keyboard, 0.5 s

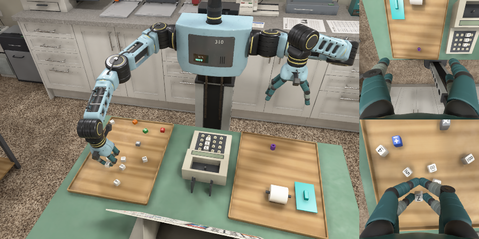R -314 853 749, 6 97 23, 96 1 -26, 0, tips 19 -5 130, 19 6 130, -19 14 131, -19 -16 131. L 358 609 806, 0 100 0, -97 0 24, 112, tips 19 66 131, 19 -66 131, -19 -66 131, -19 66 131. Base. Camera 909, -2 66 75, 100 4 0

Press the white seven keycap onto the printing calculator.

R> d79 r30 w12
